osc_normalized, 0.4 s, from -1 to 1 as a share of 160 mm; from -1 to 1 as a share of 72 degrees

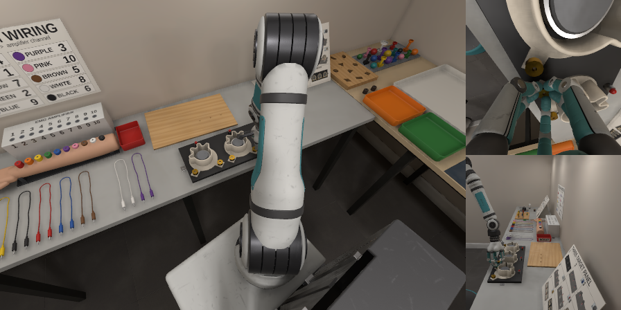R 421 -354 37, 4 -27 -96, 16 -95 27, 15, tips 0 -16 146, 15 -7 146, 14 10 146, -4 13 143, -12 -10 144. Base. Head -37 54. Camera 0 141 816, 47 -36 -80, -60 -80 0

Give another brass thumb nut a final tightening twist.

[-0.002, 0.000, 0.000, 0.001, -0.001, -0.058, 0.80, 0.006, -0.004, 0.005, 0.004, 0.008, -0.001, -0.012, 0.006, 0.000, -0.018, 0.004, 0.022, -0.017, 0.032, 0.020, 0.000, 0.000, 0.000, 0.000, 0.000]
